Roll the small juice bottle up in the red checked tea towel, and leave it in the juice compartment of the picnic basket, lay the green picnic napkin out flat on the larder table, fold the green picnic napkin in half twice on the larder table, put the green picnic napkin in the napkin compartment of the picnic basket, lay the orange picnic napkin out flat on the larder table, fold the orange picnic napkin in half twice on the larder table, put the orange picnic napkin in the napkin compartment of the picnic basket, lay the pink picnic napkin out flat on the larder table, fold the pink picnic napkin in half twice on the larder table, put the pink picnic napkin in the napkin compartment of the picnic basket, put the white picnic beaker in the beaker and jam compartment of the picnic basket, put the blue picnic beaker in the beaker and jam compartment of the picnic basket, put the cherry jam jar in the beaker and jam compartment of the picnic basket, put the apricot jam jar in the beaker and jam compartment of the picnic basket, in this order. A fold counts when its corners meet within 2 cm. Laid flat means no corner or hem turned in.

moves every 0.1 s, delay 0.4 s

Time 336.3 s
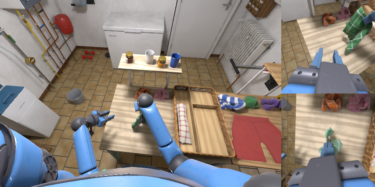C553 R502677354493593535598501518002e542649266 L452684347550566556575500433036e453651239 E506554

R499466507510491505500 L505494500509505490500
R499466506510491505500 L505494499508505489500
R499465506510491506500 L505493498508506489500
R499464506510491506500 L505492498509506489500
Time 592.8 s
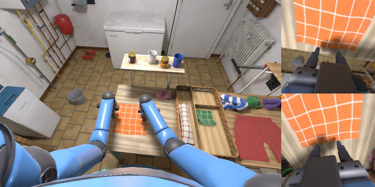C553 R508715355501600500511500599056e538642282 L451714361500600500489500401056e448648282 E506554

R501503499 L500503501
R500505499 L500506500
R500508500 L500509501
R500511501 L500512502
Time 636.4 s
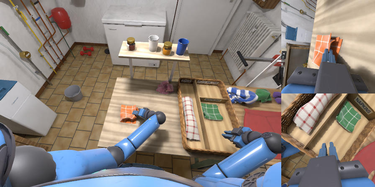C553 R619672307490591541573479565012e562652247 L489696355434560545564576493002e470647275 E506554

hold
L500500500
hold
hold
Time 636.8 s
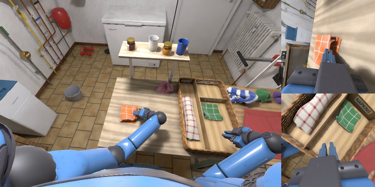C553 R619672307490591541573479565012e562652247 L490697355434560545564576493002e470647276 E506554

hold
L500500500500500500514
L500500500500500500512
hold
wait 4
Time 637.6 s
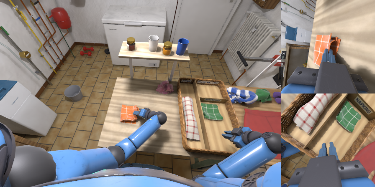C553 R619672307490591541573479565012e562652247 L490697355434560545564576493008e470647276 E506554

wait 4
L500499500
L502498499
L505496497
L507494495
L509492494
L510491494
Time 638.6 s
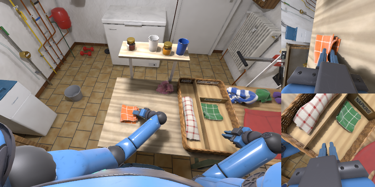C553 R619672307490591541573479565012e562652247 L490697355434560545564576493014e471647276 E506554

L510490494500501500500
L508489495498503500500
L505489497495506499500
L502490499493509498500
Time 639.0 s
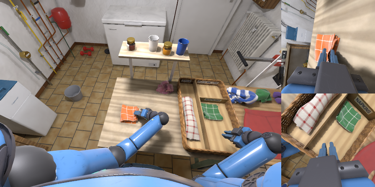C553 R619672307490591541573479565012e562652247 L493694353434560545564576493014e472647275 E506554

L498489501492511497500
L497489503490513497500
L497489504490514497500
L496489503490513497500
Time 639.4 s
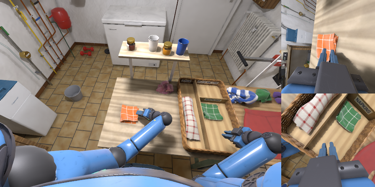C553 R619672307490591541573479565012e562652247 L496689351438563547564575485014e470648273 E506554

L496489502490513498500
L497490502492511498500
L498493502494509498500
L498495501496506499500
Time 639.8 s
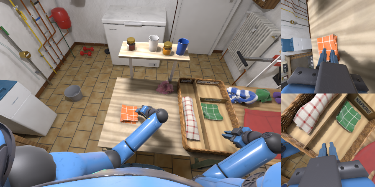C553 R619672307490591541573479565012e562652247 L496684352451573548562568461014e465649271 E506554

L499497500498503500500
L500499500499501500500
L500500500
hold
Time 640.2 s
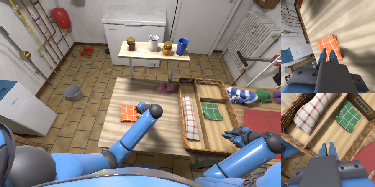C553 R619672307490591541573479565012e562652247 L494681353460579546557561445014e463650270 E506554

hold
L499500500500500500540
L499500501499501500540
L498500501498503499540
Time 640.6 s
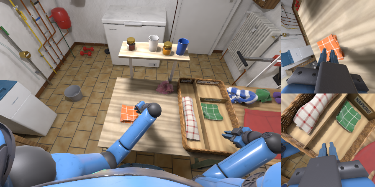C553 R619672307490591541573479565012e562652247 L494680353461580546556560442014e462650270 E506554

L497500501497506499540
L495501501496509499540
L493502502495512499529
L493502502494514498500
L493503502493515498500
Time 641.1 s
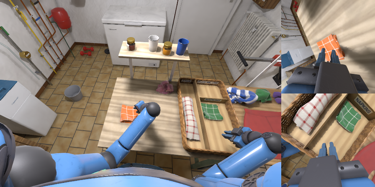C553 R619672307490591541573479565012e562652247 L493680353464582545554558439028e462650270 E506554

L492503503493516498500
L492502503493516498500
L493501502493515498500
L493501502493514498500
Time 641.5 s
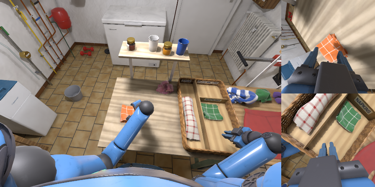C553 R619672307490591541573479565012e562652247 L491681354474586544542551425065e458651268 E506554

L493502501494514498500
L494502501494514498500
L493502501493515499500
L491502501493515499500
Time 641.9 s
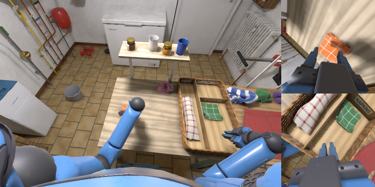C553 R619672307490591541573479565012e562652247 L488682356487591539524541412065e455651267 E506554

L488504501493513498500
L486505501493510498500
L483505501494507499500
L481506501495503500500
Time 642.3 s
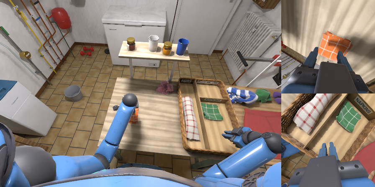C553 R619672307490591541573479565012e562652247 L484683356498596530501530404065e454651269 E506554

L483506501496501501500
L486505501497500501500
L492503500
L496501499
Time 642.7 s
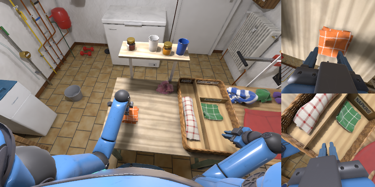C553 R619672307490591541573479565012e562652247 L477686357503598520490520403065e452651271 E506554

hold
hold
hold
L501501503498500500493
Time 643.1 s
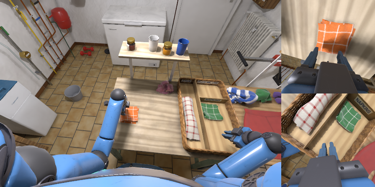C553 R619672307490591541573479565012e562652247 L473688357502598518490518402065e452651272 E506554

L501502505497500500500
L501503507496500500500
L502503509495500501493
L502503508495500501500
L501502507495500500493
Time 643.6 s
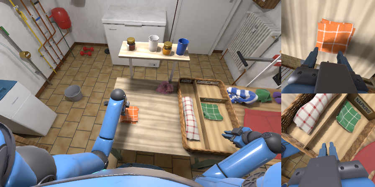C553 R619672307490591541573479565012e562652247 L473688357502599517490517402065e452651273 E506554

L501503508495500500500
L502503509495500501493
L502503508496500501500
L501503508496500500493
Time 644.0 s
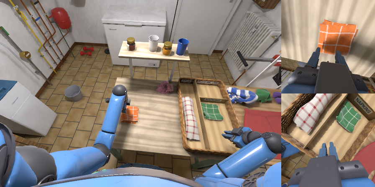C553 R619672307490591541573479565012e562652247 L473689361501600509490510401052e454649279 E506554

L501505507
L501507507500500500493
L502508506
L502508506500501500493
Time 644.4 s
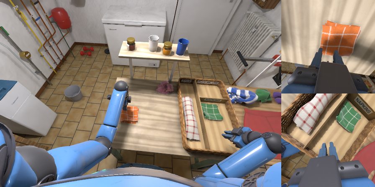C553 R619672307490591541573479565012e562652247 L474691364500600502490502401038e455647286 E506554

L501509503
L500510501500500500493
L499509500
L500508500500500500497
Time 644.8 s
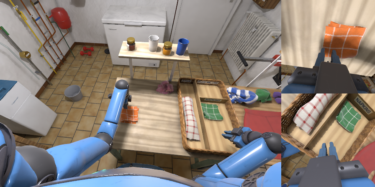C553 R619672307490591541573479565012e562652247 L475694367500600500490500401024e456645290 E506554

L503506498
L505502496
L506500495
L506500496
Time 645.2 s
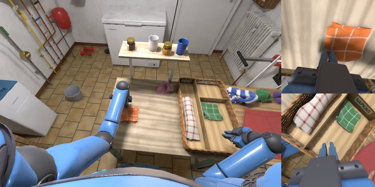C553 R619672307490591541573479565012e562652247 L475699368500600500489500401005e456645291 E506554

hold
hold
hold
L498497500
